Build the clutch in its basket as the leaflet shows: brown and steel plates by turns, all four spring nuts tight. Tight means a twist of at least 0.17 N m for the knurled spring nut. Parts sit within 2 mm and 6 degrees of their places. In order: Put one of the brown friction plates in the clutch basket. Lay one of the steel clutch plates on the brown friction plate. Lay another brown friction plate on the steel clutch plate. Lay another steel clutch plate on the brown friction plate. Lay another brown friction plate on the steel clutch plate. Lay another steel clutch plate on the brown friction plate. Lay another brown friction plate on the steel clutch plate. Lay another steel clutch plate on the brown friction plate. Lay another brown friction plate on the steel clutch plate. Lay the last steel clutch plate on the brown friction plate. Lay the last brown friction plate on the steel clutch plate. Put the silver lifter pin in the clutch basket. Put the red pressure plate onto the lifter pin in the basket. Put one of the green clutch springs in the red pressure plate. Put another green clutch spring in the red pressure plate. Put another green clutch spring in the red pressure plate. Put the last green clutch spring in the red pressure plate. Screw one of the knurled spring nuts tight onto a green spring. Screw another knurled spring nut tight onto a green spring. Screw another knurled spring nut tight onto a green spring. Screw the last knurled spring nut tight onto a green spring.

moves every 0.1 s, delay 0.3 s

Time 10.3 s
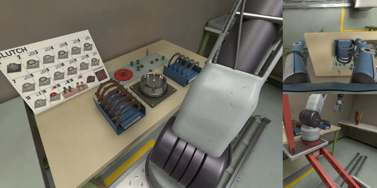C546 R620557405500600500424500435126t518426647i518574647m482574647r482426647e566486327 E460547

hold
B500496500
B500487500
B500473500
B500459500
B500448500
B500440501
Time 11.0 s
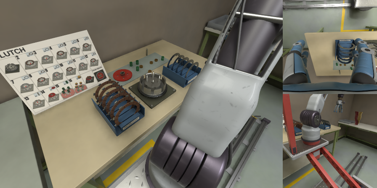C546 R620557405500600500424500435126t518426647i518574647m482574647r482426647e565486327 E460547

B500434501
B500432501
B500433500
B500437500
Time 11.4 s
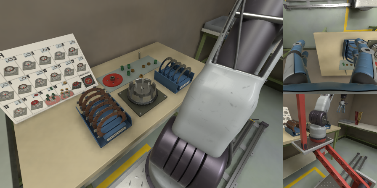C546 R620557405500600500424500435126t518426647i518574647m482574647r482426647e566486327 E460547

B500443500
B500453500
B500465500
B500479500
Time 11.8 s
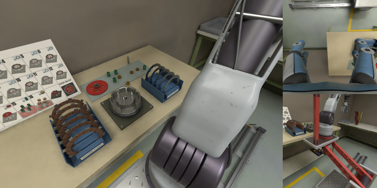C546 R620557405500600500424500435126t518426647i518574647m482574647r482426647e566487327 E460547

hold
hold
hold
hold
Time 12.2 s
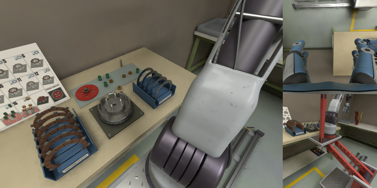C546 R620557405500600500424500435126t518426647i518574647m482574647r482426647e566487327 E460547

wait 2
E512501
E537504
E566508
E582510
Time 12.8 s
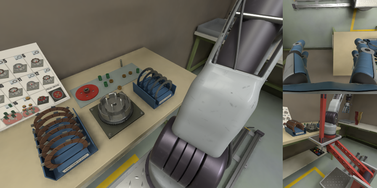C546 R620557405500600500424500435126t518426647i518574647m482574647r482426647e566486327 E460547

E576509
hold
hold
hold
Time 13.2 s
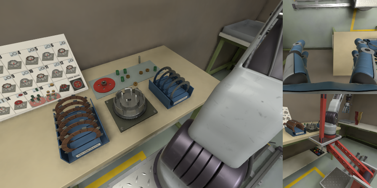C548 R658557373500600500411500455126t518426647i518574647m482574647r482426647e587486310 E474548

hold
hold
hold
hold
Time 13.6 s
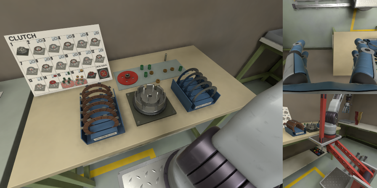C549 R675557352500600500406500467126t518426647i518574647m482574647r482426647e597486300 E481549

R488501497500503500500t500502500i500498500m500498500r500502500
R475502494500505500500t500506500i500494500m500494500r500506500
R460502490500508500500t500509500i500491500m500491500r500509500
R451504488500511500500t500510500i500490500m500490500r500510500
R444505487500513500500t500510500i500490500m500490500r500510500
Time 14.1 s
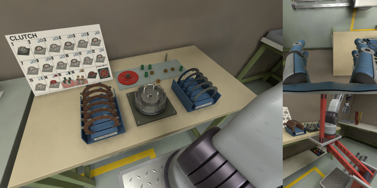C549 R670557351500600500405500470126t518429647i518571647m482571647r482429647e593483298 E481549

R442506488500513500500t500507500i500490500m500490500r500511500
R442506488500512501500t500506500i500489500m500489500r500511500
R441505488500512501500t500505500i500489500m500489500r500511500
R442505488500512501500t500506500i500489500m500489500r500511500
